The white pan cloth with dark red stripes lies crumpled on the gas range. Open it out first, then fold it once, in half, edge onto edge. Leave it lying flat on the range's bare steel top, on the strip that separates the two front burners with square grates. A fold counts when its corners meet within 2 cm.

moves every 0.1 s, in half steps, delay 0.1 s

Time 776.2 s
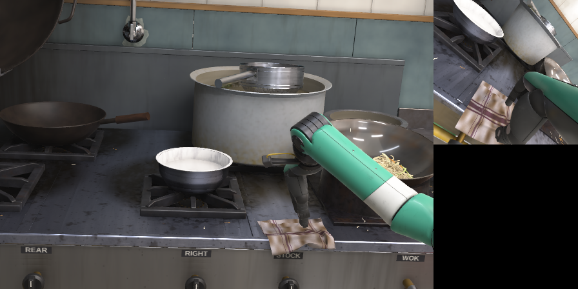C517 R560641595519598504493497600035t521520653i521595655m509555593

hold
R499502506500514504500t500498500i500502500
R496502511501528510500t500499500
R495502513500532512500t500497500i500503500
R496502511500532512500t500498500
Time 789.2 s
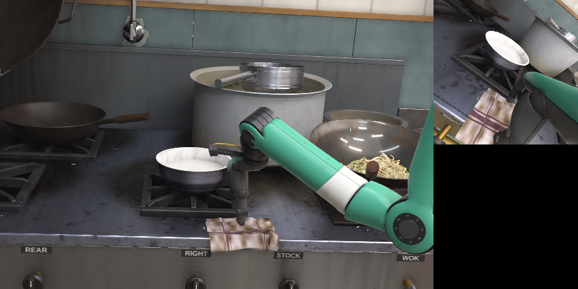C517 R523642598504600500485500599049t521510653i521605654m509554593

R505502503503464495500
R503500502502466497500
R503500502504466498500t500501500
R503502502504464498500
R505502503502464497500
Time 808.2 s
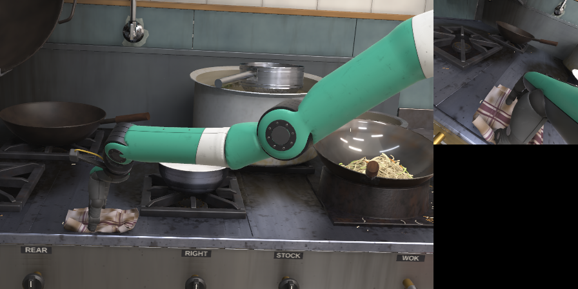C517 R436653599481598498481499598040t522516653i522599655m509554593

R502506504503504499500t500496500i500504500
R502506504502506501500t500496500
R504506505502506501500t500494500i500504500
R504506505501506498500
R502506504501506498500t500493500i500505500
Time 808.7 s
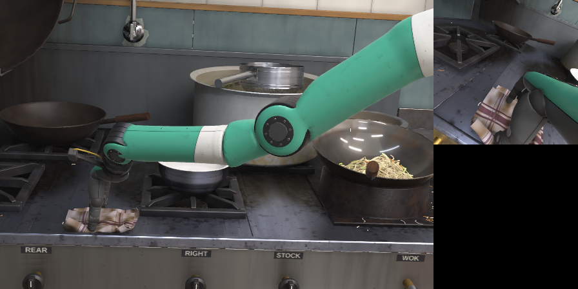C517 R436652601480598499485498599048t521511653i522604655m509554593

R502506504502506501500t500494500
Rt500495500
hold
hold
Rt499500500
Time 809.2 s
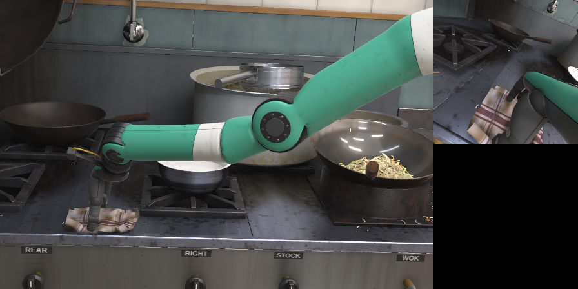C517 R436653602480598499488498599057t522504653i521609655m509554593

hold
Rt500501501
hold
hold
R503504499t500505500i500496500m500500499
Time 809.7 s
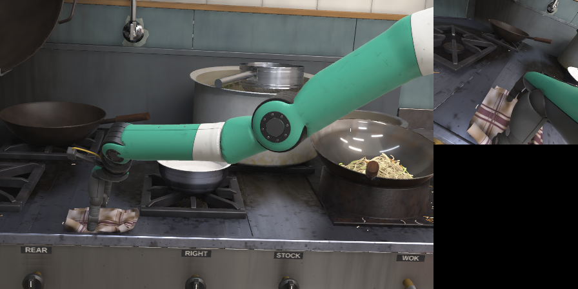C517 R436652602480598499488498599057t522505654i521609655m509554593

Rt500512500i501489500m500500496
R503502499t501520499i502481499
Rt499499500i499505500m500500501
R501500498t499491499i499512500
R500492500t499486499
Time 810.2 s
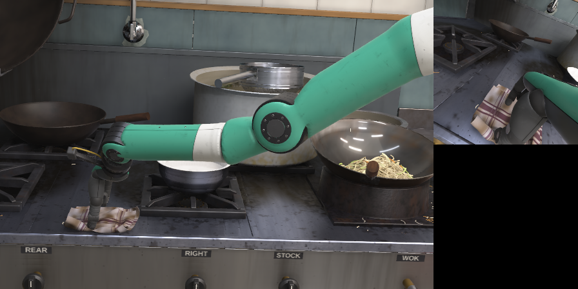C517 R437652602480598499488498599043t522515654i522601655m509554591

R500472504t499491499
R496456507500498500500t500502500i500499500
R488460500500496504500t500509500i500495500m500500498
R481472494499492511500t500506500i500497500m500500501
R475480491497490514500t500506500i500495500m499500500
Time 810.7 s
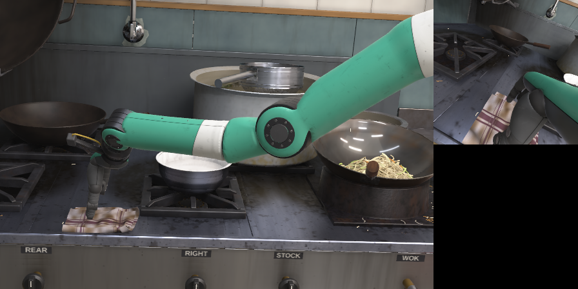C517 R435644602478597499486498599049t521510653i521606655m509554592

R474486492496490511500t500501500i500499500m500500501
R484492496498494508500
hold
hold
R493512489499504506500t500501500i500499500
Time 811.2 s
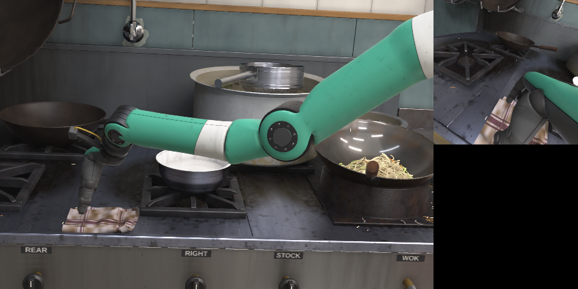C517 R430641600471596496480498598047t521512653i521604655m509554593

R486522480499510511500t500503500i500497500
R482526478498510512500t501511500i501489500m500500498
R483524481498510512500t500504500i500496500m499500500
R491524488t500507500i500493500m500500499
R495520497501502503500t499498500i499502500m500500501
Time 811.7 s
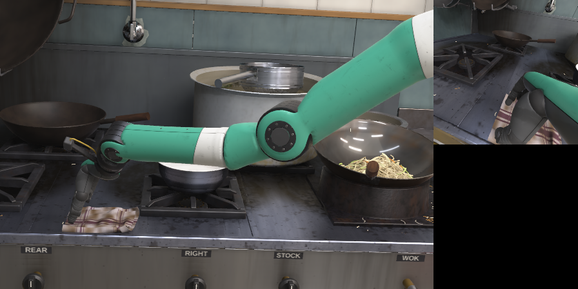C517 R426648596462592497488499599036t522519653i522597655m508554592

R498516503t500498500
R500514504
R500510504i500501500
R500510504
R500510504
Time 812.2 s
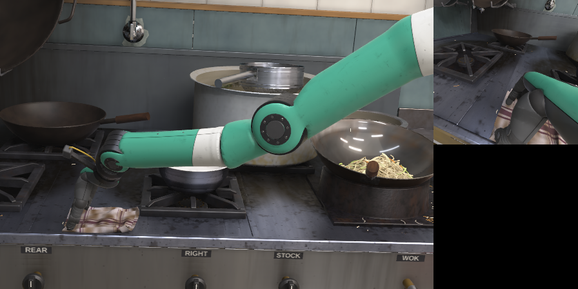C517 R425652597461592497489498599038t521518653i521598655m508554593

R502510505
hold
hold
hold
hold
